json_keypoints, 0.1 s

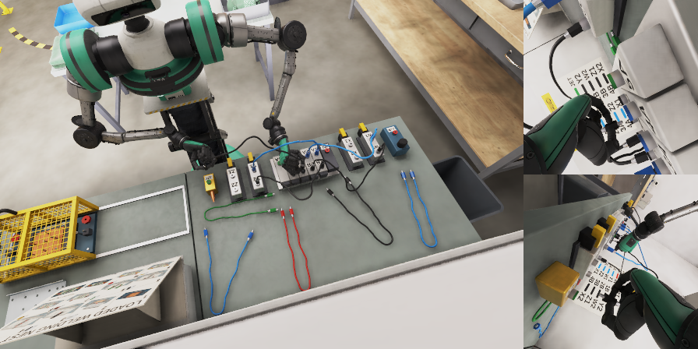R 353 54 127, 99 1 -16, 0 100 0, 1, tips 19 34 106, 19 57 107, 7 45 63, -10 43 56, -22 42 51. L 447 437 102, 62 75 -25, -77 64 1, 2, tips 18 -34 106, 19 -58 108, 7 -45 63, -11 -43 56, -22 -42 50. Base. Camera 888 234 992, -46 3 -89, 25 96 -9
{"right": {"points": [234.8, 53.7, 145.4, 353.4, 43.8, 126.7, 353.3, 65.0, 126.8], "thumb": [18.5, 34.4, 105.8], "index": [19.2, 56.9, 107.2], "middle": [6.8, 44.5, 62.8], "ring": [-10.5, 42.5, 56.0], "little": [-21.8, 41.6, 51.2]}, "left": {"points": [373.2, 347.0, 132.2, 438.5, 443.7, 102.0, 455.7, 429.5, 101.9], "thumb": [17.7, -34.4, 106.2], "index": [19.4, -58.3, 108.2], "middle": [6.7, -45.1, 62.7], "ring": [-10.5, -42.8, 55.6], "little": [-22.0, -41.9, 50.4]}, "base": [0.0, 0.0, 0.000]}

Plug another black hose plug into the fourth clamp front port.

{"right": {"points": [234.8, 53.7, 145.5, 353.4, 44.4, 126.8, 353.3, 64.4, 126.9], "thumb": [20.5, 49.4, 97.9], "index": [21.6, 42.1, 98.0], "middle": [6.8, 44.6, 62.8], "ring": [-10.7, 42.8, 55.7], "little": [-21.3, 41.6, 51.2]}, "left": {"points": [373.4, 348.1, 129.3, 438.7, 443.8, 96.4, 454.1, 431.0, 96.1], "thumb": [18.7, -42.5, 102.5], "index": [20.2, -51.2, 104.1], "middle": [6.7, -45.1, 62.1], "ring": [-10.8, -43.0, 55.4], "little": [-21.5, -41.9, 50.3]}, "base": [0.0, 0.1, 0.000]}
